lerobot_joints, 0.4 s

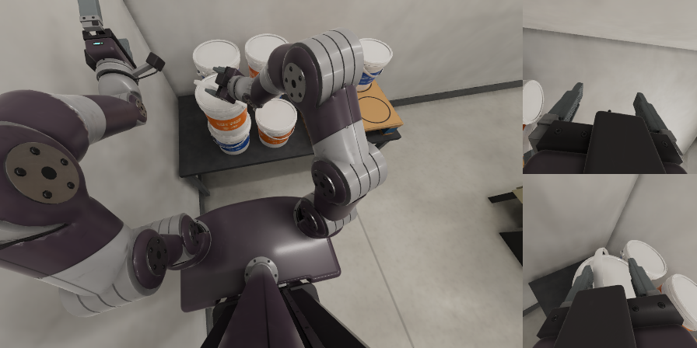R joints -18 12 26 102 -33 -36 -12, 570 48 465, 75 57 -32, 65 -56 52, 65. L joints 6 -16 29 118 0 -55 86, 527 238 675, 96 10 25, -24 -9 97, 94. Torso joints 546. Base. Camera -1 -11 898, 39 -8 -92, -19 -98 0
{"right_j1.pos": -17.7, "right_j2.pos": 12.3, "right_j3.pos": 26.4, "right_j4.pos": 102.1, "right_j5.pos": -32.8, "right_j6.pos": -35.6, "right_j7.pos": -12.3, "right_grip.pos": 69, "left_j1.pos": 6.1, "left_j2.pos": -16.2, "left_j3.pos": 28.7, "left_j4.pos": 117.8, "left_j5.pos": -0.3, "left_j6.pos": -54.8, "left_j7.pos": 86.2, "left_grip.pos": 100, "t1.pos": 545.6, "forward.pos": 0.0, "left.pos": 0.0, "turn_left.pos": 0.0}

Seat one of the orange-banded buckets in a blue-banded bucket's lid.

{"right_j1.pos": -13.3, "right_j2.pos": 20.4, "right_j3.pos": 11.4, "right_j4.pos": 100.6, "right_j5.pos": -65.2, "right_j6.pos": -26.8, "right_j7.pos": 31.5, "right_grip.pos": 49, "left_j1.pos": 6.0, "left_j2.pos": -16.2, "left_j3.pos": 28.7, "left_j4.pos": 117.8, "left_j5.pos": -0.3, "left_j6.pos": -54.8, "left_j7.pos": 86.2, "left_grip.pos": 100, "t1.pos": 545.5, "forward.pos": 0.0, "left.pos": 0.1, "turn_left.pos": 0.0}
